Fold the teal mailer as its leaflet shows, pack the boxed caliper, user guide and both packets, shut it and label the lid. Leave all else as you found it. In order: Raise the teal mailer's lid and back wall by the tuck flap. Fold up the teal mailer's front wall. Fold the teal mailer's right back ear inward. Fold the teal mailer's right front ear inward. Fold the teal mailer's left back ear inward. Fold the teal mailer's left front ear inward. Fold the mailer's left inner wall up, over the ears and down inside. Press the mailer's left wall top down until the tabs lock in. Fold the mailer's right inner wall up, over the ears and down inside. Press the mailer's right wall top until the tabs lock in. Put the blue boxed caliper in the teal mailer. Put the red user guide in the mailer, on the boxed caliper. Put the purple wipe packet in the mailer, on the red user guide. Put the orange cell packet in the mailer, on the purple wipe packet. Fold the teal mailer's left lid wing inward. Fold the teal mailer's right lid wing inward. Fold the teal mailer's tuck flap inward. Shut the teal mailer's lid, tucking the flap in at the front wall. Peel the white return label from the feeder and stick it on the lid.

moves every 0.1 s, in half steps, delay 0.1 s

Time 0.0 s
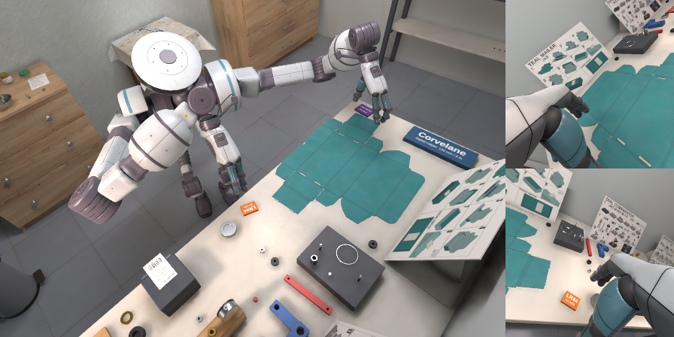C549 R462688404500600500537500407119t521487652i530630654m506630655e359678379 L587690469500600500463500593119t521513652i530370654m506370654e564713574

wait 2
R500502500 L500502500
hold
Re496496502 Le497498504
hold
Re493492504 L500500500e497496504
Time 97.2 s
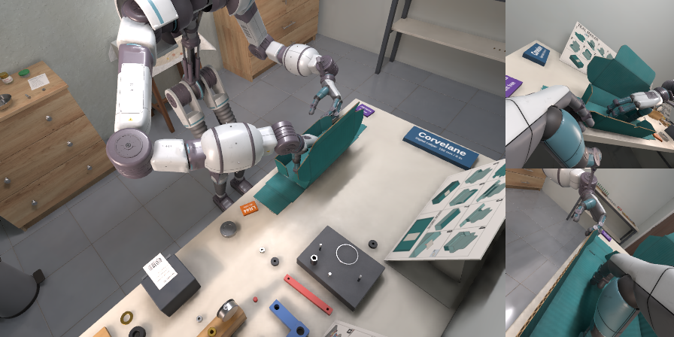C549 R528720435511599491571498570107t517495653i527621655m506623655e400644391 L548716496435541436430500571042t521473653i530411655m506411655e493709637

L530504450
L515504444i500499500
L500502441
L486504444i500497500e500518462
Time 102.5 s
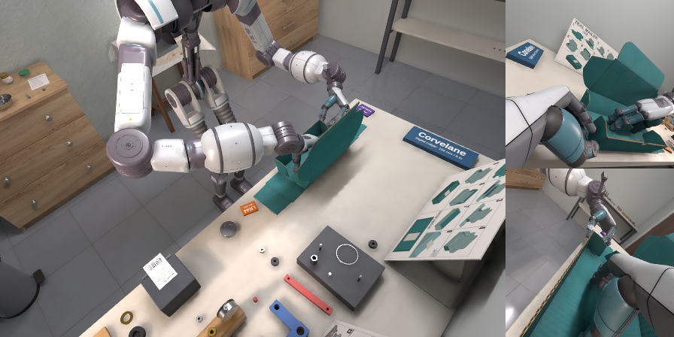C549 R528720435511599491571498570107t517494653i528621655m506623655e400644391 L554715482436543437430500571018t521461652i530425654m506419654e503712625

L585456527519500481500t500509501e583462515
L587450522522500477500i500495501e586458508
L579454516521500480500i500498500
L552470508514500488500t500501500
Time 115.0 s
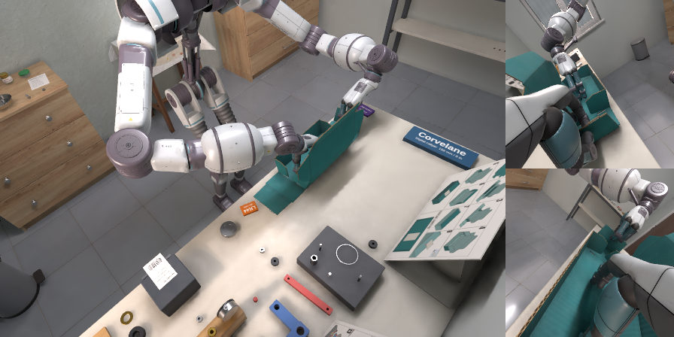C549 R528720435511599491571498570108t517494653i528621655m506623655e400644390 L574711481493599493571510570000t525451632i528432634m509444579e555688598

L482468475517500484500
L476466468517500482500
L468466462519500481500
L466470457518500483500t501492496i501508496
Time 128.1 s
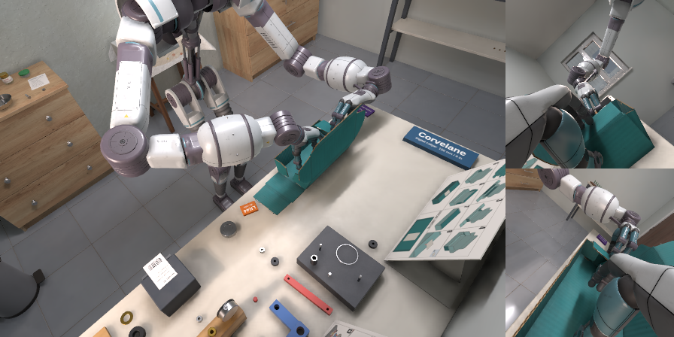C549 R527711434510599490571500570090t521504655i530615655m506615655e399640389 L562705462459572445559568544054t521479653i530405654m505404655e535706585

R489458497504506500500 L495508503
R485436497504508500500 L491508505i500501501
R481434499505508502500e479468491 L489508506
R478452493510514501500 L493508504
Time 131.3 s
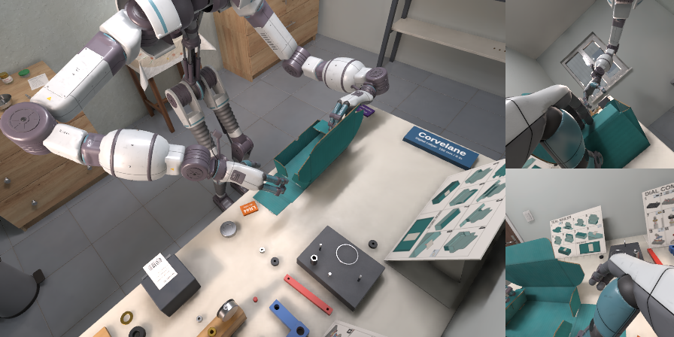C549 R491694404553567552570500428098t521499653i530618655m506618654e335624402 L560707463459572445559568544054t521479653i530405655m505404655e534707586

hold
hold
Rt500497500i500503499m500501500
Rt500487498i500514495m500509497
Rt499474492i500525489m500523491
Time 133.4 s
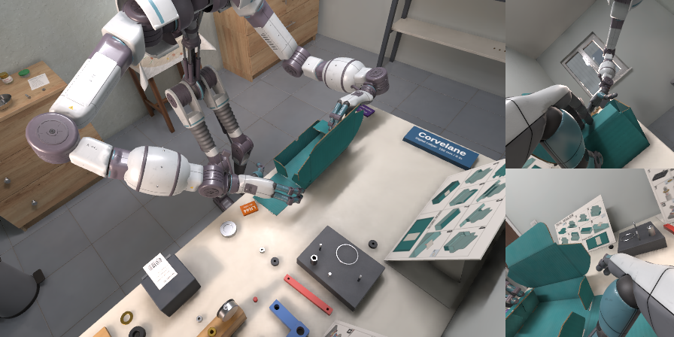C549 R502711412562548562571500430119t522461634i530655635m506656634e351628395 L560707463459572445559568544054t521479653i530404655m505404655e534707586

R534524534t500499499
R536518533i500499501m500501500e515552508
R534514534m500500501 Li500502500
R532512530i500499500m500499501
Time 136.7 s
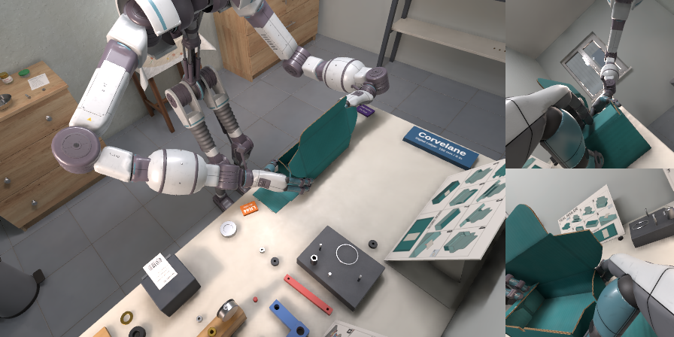C549 R512716422563546563571499429119t522485650i529636648m506632653e360640395 L560707463459573445559567545055t522480654i530405655m505404655e534707586

hold
Lt500497499
L498502496506500494500m500501500
L494502494517500484500
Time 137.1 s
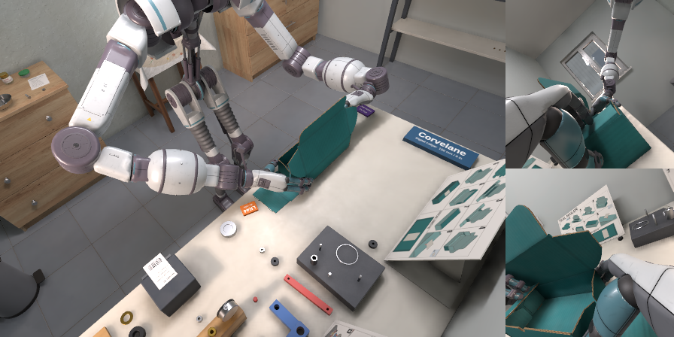C549 R512716422563546563571499429119t522485650i530636649m506631654e360640395 L560707463459573445559567545055t521480654i530405655m505404655e534707586

L493500490523498476500t500498500
L494500492526498472500
Ri500494502 L494502494526496472500t500496500i500502500m500501500
L494504492525496475500t501494499i500504499m500502499
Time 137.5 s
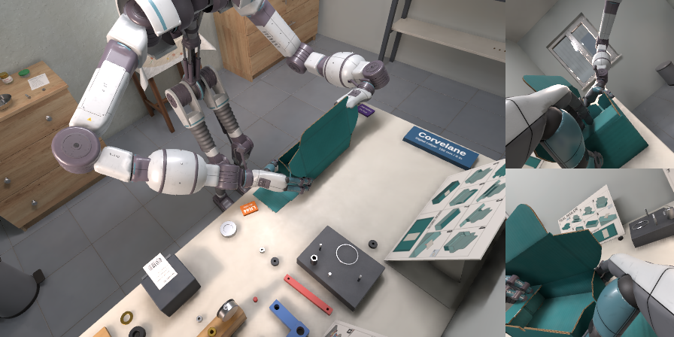C549 R512716422563546563571499429119t522486650i530635649m506631654e360640395 L560708463472586456568550554054t521479653i530405655m505405655e540703588

L494506492525496475500
L494508492526496472500t501495500i500504500m500503500
L493508495526494472500
L493510495526494472500t500495500
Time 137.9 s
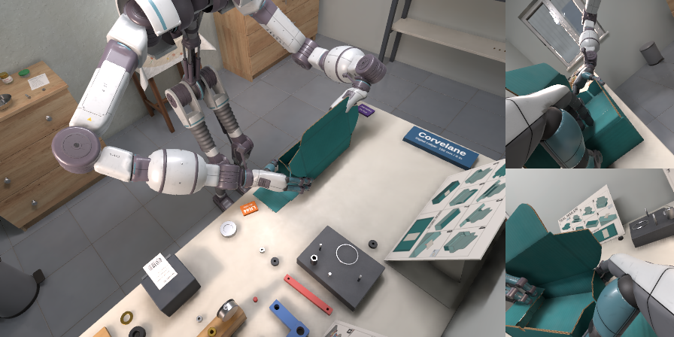C549 R512716422563546562571499429119t522486650i530635649m506631654e360640395 L559709462491596473573525564048t521476653i530409654m506408654e547698587

L495510496521496480500t500494499i500502500m500502500
Li500503500m500502500
Lt501493499m500503499
Lt501492499i500504499
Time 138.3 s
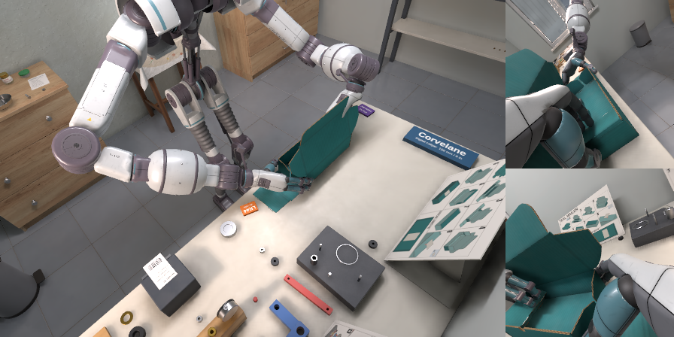C549 R512716422563546563571499429119t522486650i530635649m506631654e360640395 L559711462506599487573505568044t521474653i530411654m506410654e551694585

L499502498t501494500i500503500m500501500
Rt499506500i500493502 L500504500501500497500t501491499i500505499m500502500
L503506501503500496500t501489498
L505508504503500496500t502488498i500507499m500503500
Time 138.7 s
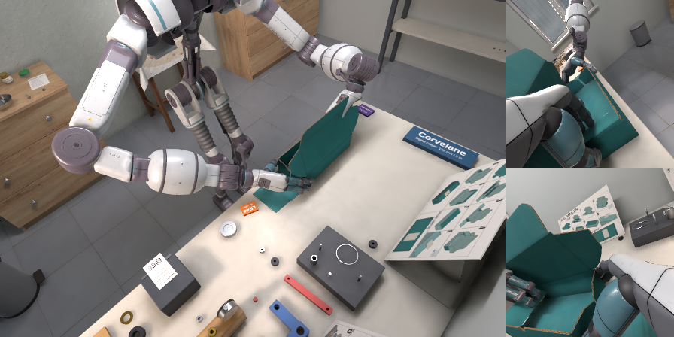C549 R512716422563546563571499429119t522486650i530634649m506631654e360640395 L559711462507599487573504568041t521473653i530412654m506412654e551694585

L507508505504500498500t502488498i500507499
L508506507504500498500i500507499m500503500
L508506507t501490498i500508498m500503499
L508506507502500499500t501491498i500509498m500504499
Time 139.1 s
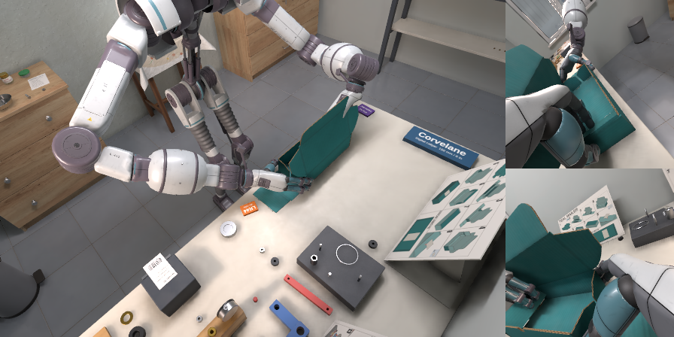C549 R513716422564546562570499429119t523486650i530634649m506631654e360640395 L561712463509599490573500569029t521465652i530416654m506416654e552693586

L509506509t501492498i500509498m500504499
L508504507t501493499i500508499
Lt501493499i499509498m500503500
Lt501492498i499511497m500504499
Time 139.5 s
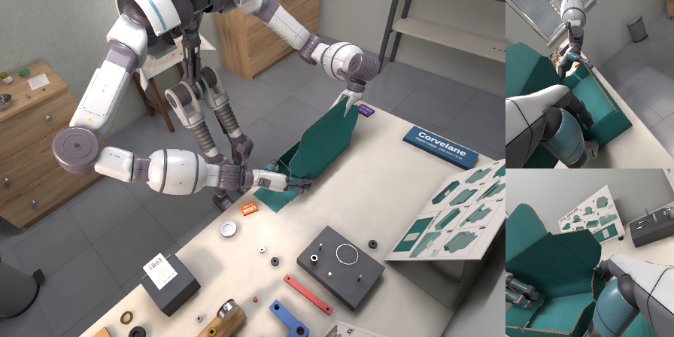C549 R513716422563546562571499429119t523486650i530633649m506631654e361641395 L562712465510599490573500569018t522458650i530419654m506420653e552693587

Lt501491498i500513497m500505499
Lt501490498i500514497m501505499
Li500514496
Lt501489497i499514495m500506498
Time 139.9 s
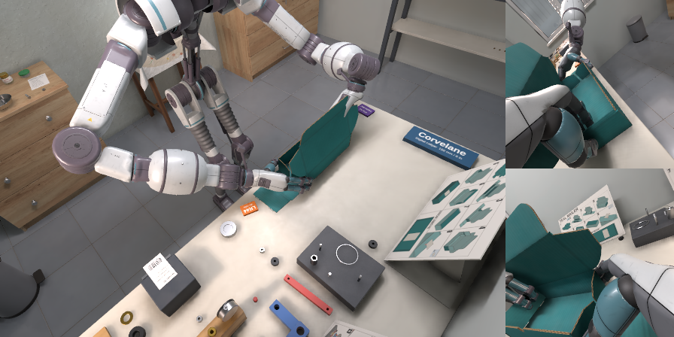C549 R513716422563546562571499429119t523486650i530633649m506631654e361641395 L562712465510599490573500569016t522457651i530421654m506421653e552693587

Lt501488497i499515496
Lm500506498
hold
hold
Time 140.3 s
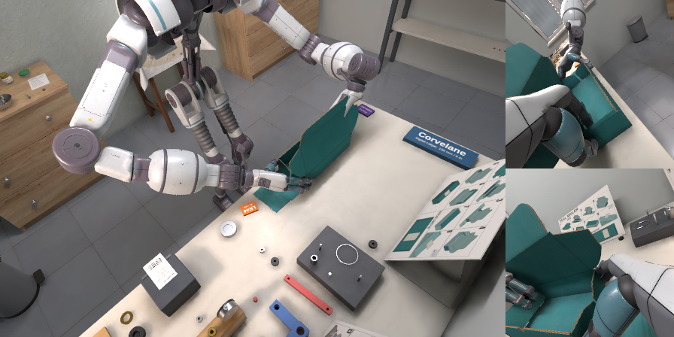C549 R513716422563546562571499429119t523486650i530633649m506631654e361641395 L562712465510599490573500569015t521457651i529421655m506422653e552693587

L504510500
L504518500
L504524500
L504528500
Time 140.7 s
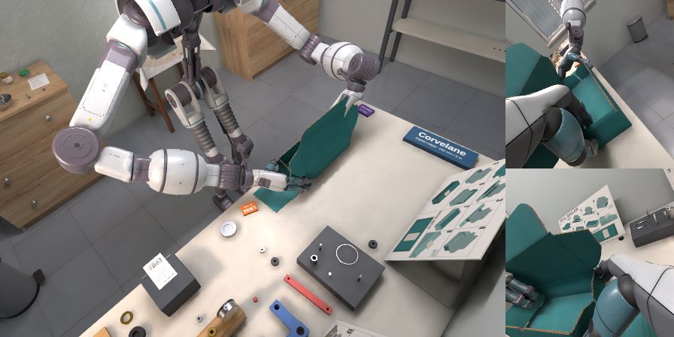C549 R513716423563546562571499429119t523486650i530634649m506631654e361641395 L562713465510599490573500569014t521457651i529422654m506423653e552693587

Rt497505501m500491501 L504526500
Lt502487496i500509497m500502500
hold
hold
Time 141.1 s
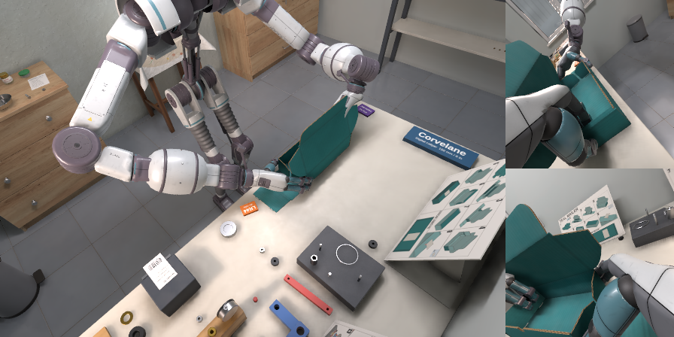C549 R513716423563546562571499429119t523485650i530633649m506631654e361641395 L562714465510599490573500569010t521456651i529426653m506426652e551693587

hold
R502502499500500500500
hold
hold
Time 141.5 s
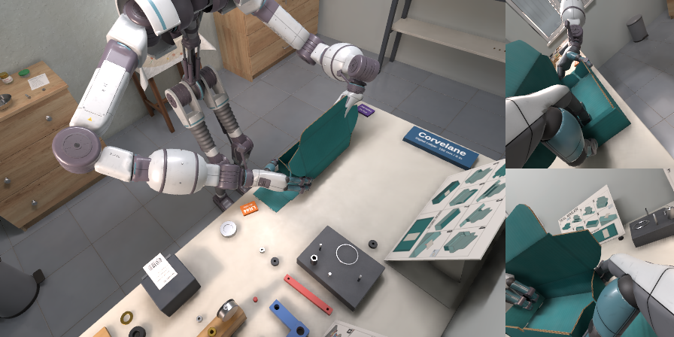C549 R513716423564546562570499429119t523485650i530633649m506631654e361641395 L562714465510599490573500569010t521456651i529426653m506425652e551693587

hold
Rt499503500i500497501m500495500
Rt500501500i500499500m500499500
Rt500499500i500501500m500501500
Rt500499500i500501500
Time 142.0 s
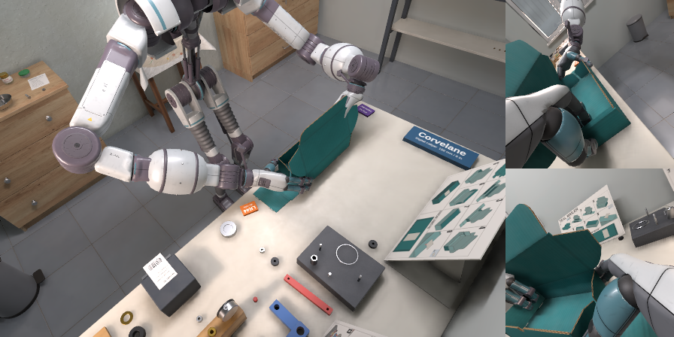C549 R513717423563546562570499429119t523485649i530634649m507632654e361641395 L562714465510599490573500569010t521456651i530426653m506425652e551693587

Rt499499499i500501499m500501499
Rt499499499
Rt500498498i500502498m500502498
Rt500498499 Lt502486496i500509497m500503499
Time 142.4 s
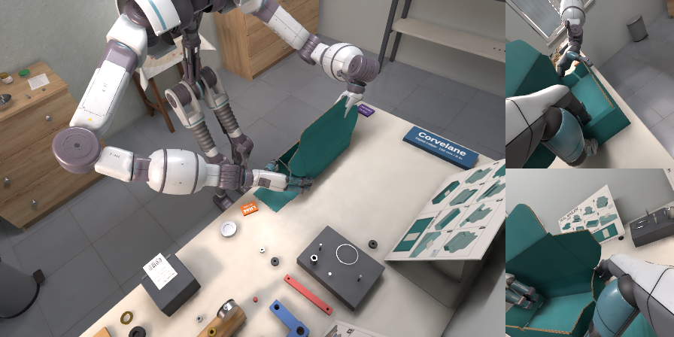C549 R513717423563546562571499429119t523483648i530636648m506634653e361641395 L562714465510599490573500569010t521456651i530426653m506425652e551693587

Rt500497499i500503498m500503499
Rt500492496i500509494m500509494
Rt500489495i500513492m499512491
Rt501491495
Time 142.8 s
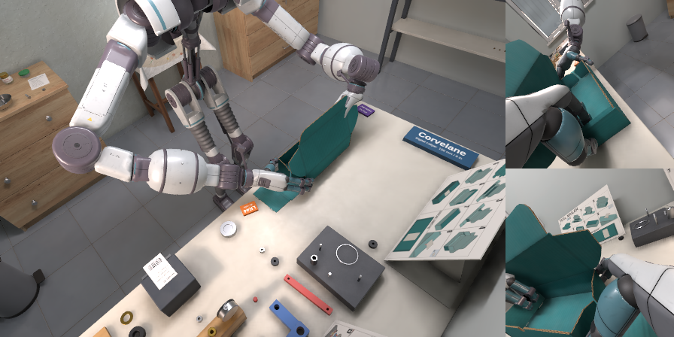C549 R513716423563546562571499429119t523476646i530643643m506640648e361641395 L562714465510599490573500569009t521455651i530426653m506426652e551693587

Rt498495497i500505498
Rt498498498i500500501m500502499
R498500496
R490496490501496502500i500498502
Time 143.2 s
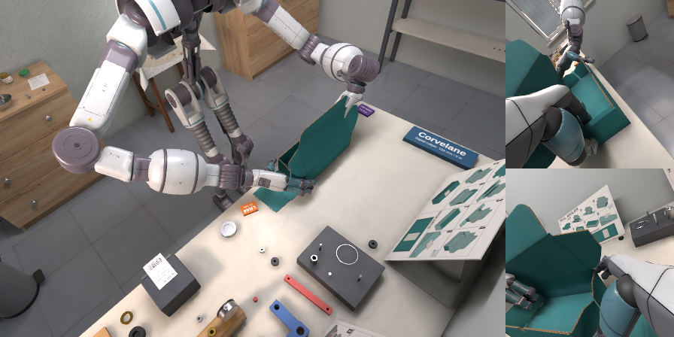C549 R513716423563546562571499429119t521470642i530650640m506648643e361641395 L562714465510599490573500569009t521455651i530426653m506426652e551693587

R483494484499494503500t500498499i500498502
R479494482499494503500
R479492482498494501500
R479492482498492501500i500499500e507444483
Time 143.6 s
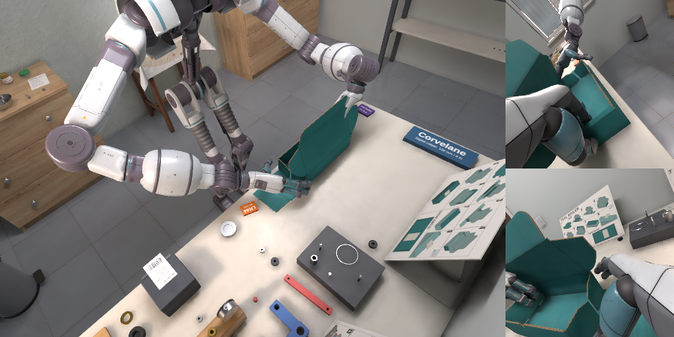C549 R508715420560547564573499432119t522470642i530648642m506648643e357639396 L562714465510599490573500569009t521455651i530426653m506426652e551693588

R479494486499492503500t500501500i500498501e506448486
R465480494499490503500t500504503i500495504m500496503e494440489
R448462505499486503500t500505504m500496504e477428494
R444450519496484505500t500507505i500494504m500494505e461428503
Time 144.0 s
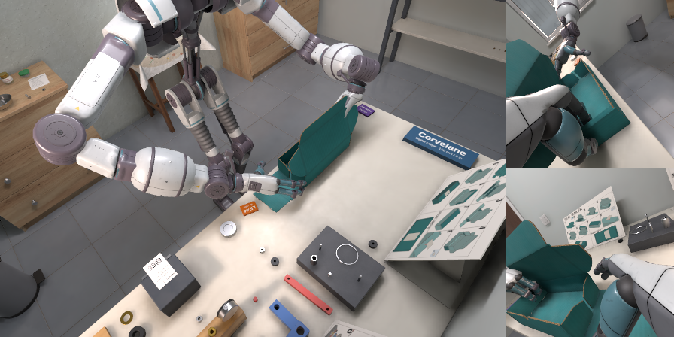C549 R501711418556548567577499437119t521472643i530645644m506646644e357627393 L563714465510599490573500569009t521455651i530426653m506426652e551693588

R457452534490488507500t500508505i500492505m500492505e457444509 L501516497
R476460540488492507500i500490506m500490506
R497476536488498504500t500505503i500489506m500489506
R508490523488502504500t500506503i500489505m500489504
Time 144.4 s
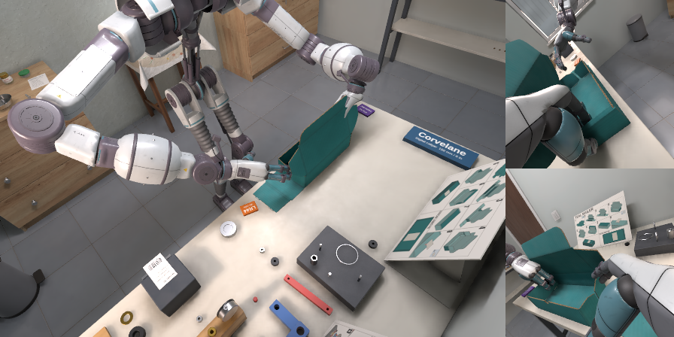C549 R493702425549555567581498442119t521480649i530635651m506636652e348617395 L562714465510599490573500569009t521455651i530426653m506426652e551693587

R509496518488502504500i500495502m500495502
R509492518488502504500t500505502i500498501m500497501
R509492518490504503500t500505501i500499500m500498500
R512492523487506505500t500507502i500495501m500495500
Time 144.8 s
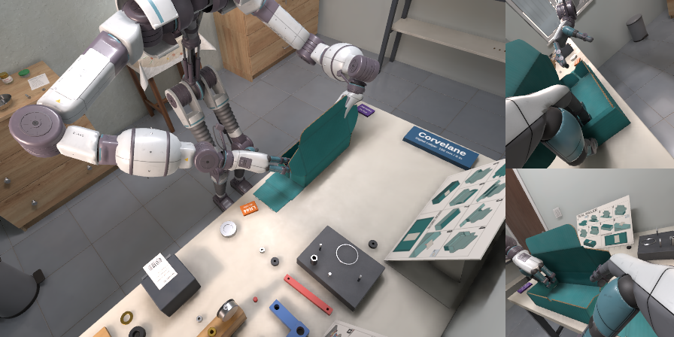C549 R494700429549562561580495441119t521487652i530628654m506628655e344623398 L562714465510599490573500569009t521455651i530426653m506426652e551693588

R517490532480508506500t500508501i500494500m500495500
R521486539474512507500t500507501i500494500m500494500e506542506
R525484546470514507500t500505500i500496500m500493500
R530480552468514508500t500504500i500495500
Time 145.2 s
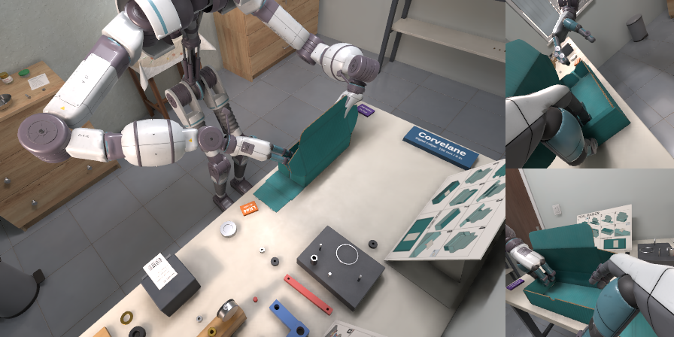C549 R498698436549573547576489436103t521496654i530620655m506621654e342632400 L562714465510599490573500569009t521455651i530426653m506426652e551693588

R535482552466514509500t500506500i500492500m500493500
R538484550466514509500t500509500i500490500m500492500
R550492550465514512500t500510500i500490500m500490500e616574483
R561500551465514512500t500510500i500490500m500490500e645580488
